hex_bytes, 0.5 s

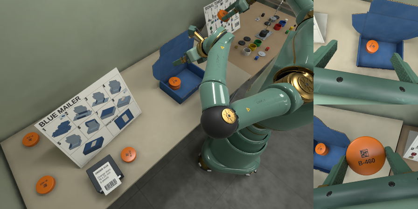R 390 527 959, -60 77 23, 35 0 94, 75. L 130 525 599, -40 77 49, 77 0 63, 110. Base. Camera 868, 0 83 55, 100 -1 0

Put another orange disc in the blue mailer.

80080080080080080072180080080080080080000177DB926EE
